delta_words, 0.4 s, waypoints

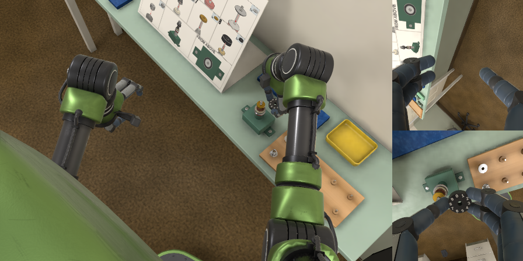R 142 845 489, 2 100 -4, 45 -4 -89, 20, tips 0 -18 144, 12 19 146, -12 19 146. L -214 821 482, 20 82 53, -48 56 -68, 60, tips 0 39 146, 12 -38 146, -12 -38 146. Base. Camera 1867, -5 89 44, 100 6 0

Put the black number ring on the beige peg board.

R right 72 down 60 near 72 cw 14 close 15t500516494i500484494m500488496 L near 1 tipaway 0 open 1t500501500i500499500m500499500 B500500500
